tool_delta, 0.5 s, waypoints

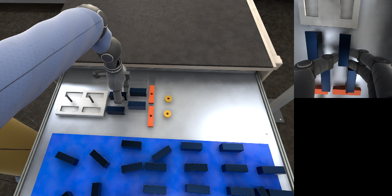R -125 632 388, 0 100 1, 5 -1 100, 18, tips 0 -19 175, 15 21 178, -15 21 177. Base. Camera 670, -2 86 50, 100 3 0

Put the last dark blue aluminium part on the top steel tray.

R501500503501500501508t500496500i500504500m500504500 B500500500
